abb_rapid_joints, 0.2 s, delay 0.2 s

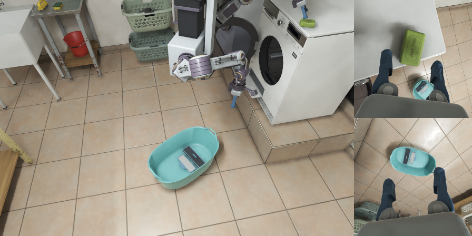R joints 145 39 50 123 69 -33 -15, 323 -218 993, -1 -2 -100, 1 -100 2, 72. L joints 143 20 -18 46 -19 -61 -4, 555 425 1186, 55 3 -83, 6 -100 0, 72. Torso joints 762. Base. Camera 411 -1100 1868, -28 58 -76, 92 39 -5
T_ROB_R: MoveAbsJ [144.8,38.9,50.5,123.2,69.0,-33.2,-15.0], vmax, fine, tool0;
T_ROB_R: g_MoveTo 71.7;
T_ROB_L: MoveAbsJ [142.7,19.5,-18.5,45.6,-19.5,-60.7,-4.4], vmax, fine, tool0;
T_ROB_L: g_MoveTo 71.7;
Set_torso [761.5];
Set_base [0.0,0.0,0.0];

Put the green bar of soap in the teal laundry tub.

T_ROB_R: MoveAbsJ [144.8,38.9,50.5,123.1,69.0,-33.3,-15.0], vmax, fine, tool0;
T_ROB_L: MoveAbsJ [132.0,21.1,-14.7,39.0,-18.0,-56.6,-4.9], vmax, fine, tool0;
Set_base [-0.1,-0.1,0.0];
